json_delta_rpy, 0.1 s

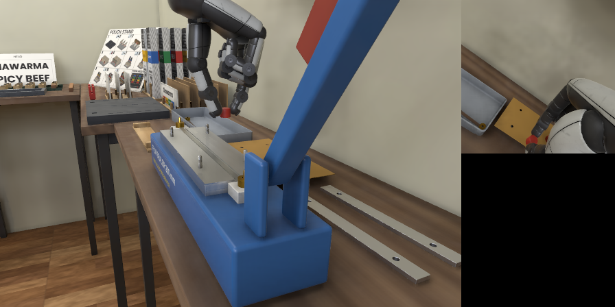R 626 29 105, 1 0 -100, 100 -2 1, 2, tips 21 50 176, 22 84 178, 9 64 90, -15 60 80, -31 60 72. Base. Camera 411 -507 205, 37 88 -31, 92 -39 0

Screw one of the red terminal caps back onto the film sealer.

{"arm": {"position": {"x": -12.7, "y": 1.3, "z": 3.7}, "grip": 0.00}}
